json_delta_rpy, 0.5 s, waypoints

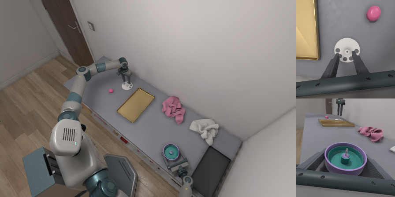R 565 -220 27, 25 92 -31, 96 -26 0, 123. L 645 556 69, 0 -1 -100, -50 87 0, 44. Base. Camera 234 -412 1283, 32 46 -83, 81 -58 -1

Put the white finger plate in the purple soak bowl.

{"right": {"position": {"x": -0.1, "y": -0.2, "z": 0.8}, "rotation": {"roll": 0.2, "pitch": 0.0, "yaw": 0.0}, "grip": 0.88}, "left": {"position": {"x": -0.1, "y": 4.1, "z": -14.5}, "rotation": {"roll": 0.4, "pitch": -0.2, "yaw": 0.0}}}
